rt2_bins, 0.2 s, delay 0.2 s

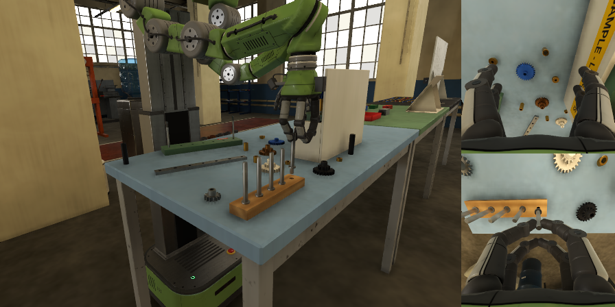R 673 -156 991, 1 0 -100, -1 100 0, 3, tips 18 -8 145, 18 11 145, -18 5 145, -18 -5 145. L 406 260 1009, 0 0 -100, 100 0 0, 126, tips 18 74 147, 18 -74 147, -18 -74 147, -18 74 147. Base. Camera 965 -683 1118, -68 68 -27, 72 70 -3

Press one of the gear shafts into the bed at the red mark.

0 128 128 132 128 128 128 255 128 128 128 128 128 128 128 128 128 128 128 128 128 128 128 128 128 128 0 128 128 128 128 128 128 128 128 128 128 128 128 128 128 128
